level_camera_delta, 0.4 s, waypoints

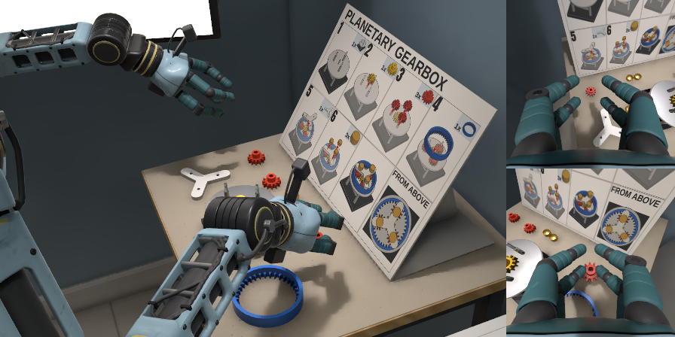R 52 660 743, 47 60 64, 81 -1 -59, 10, tips 19 -13 131, 19 13 131, -19 15 131, -19 -14 132. L -100 614 1050, 78 61 9, 11 0 -99, 30, tips 19 23 131, 19 -23 131, -19 -23 131, -19 23 131. Base. Camera 763, -4 59 80, 100 7 0

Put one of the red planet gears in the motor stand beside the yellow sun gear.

R420444550504489497501t500499500i500500500m500497499r500504498 L500500500500500500499t500501499i500500500m500500500r500500500 B500500500
